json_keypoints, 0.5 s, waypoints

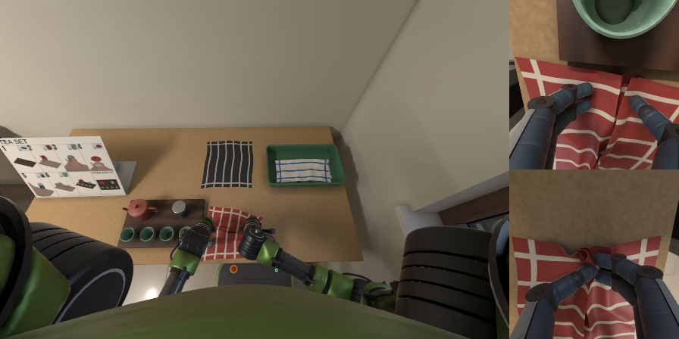R 255 14 775, -4 0 -100, -100 -3 4, 0, tips 0 -4 140, 12 8 144, -12 8 143. L 251 193 777, -3 0 -100, 100 3 -3, 45, tips 0 52 145, 12 -10 147, -12 -10 147. Base. Camera 95 2 1655, 49 1 -87, 2 -100 0
{"right": {"points": [260.4, 14.0, 894.7, 265.0, 14.3, 774.3, 245.1, 13.7, 775.2], "thumb": [0.0, -4.4, 140.3], "index": [11.5, 8.2, 143.6], "middle": [-11.5, 7.7, 143.2]}, "left": {"points": [254.1, 193.5, 897.3, 283.2, 194.2, 776.4, 217.9, 191.9, 778.4], "thumb": [0.0, 52.4, 145.0], "index": [11.5, -10.2, 146.9], "middle": [-11.5, -10.1, 147.1]}, "base": [0.0, 0.0, 0.000]}

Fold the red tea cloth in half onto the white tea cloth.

{"right": {"points": [260.6, 13.9, 894.3, 264.9, 14.1, 773.9, 245.0, 13.5, 774.9], "thumb": [0.0, 14.6, 129.4], "index": [11.5, -8.9, 135.6], "middle": [-11.5, -8.3, 136.1]}, "left": {"points": [254.5, 193.6, 893.6, 259.8, 193.5, 773.3, 239.8, 192.8, 774.0], "thumb": [0.0, 19.2, 140.5], "index": [11.5, 12.7, 135.4], "middle": [-11.5, 12.9, 135.5]}, "base": [0.0, 0.2, 0.000]}
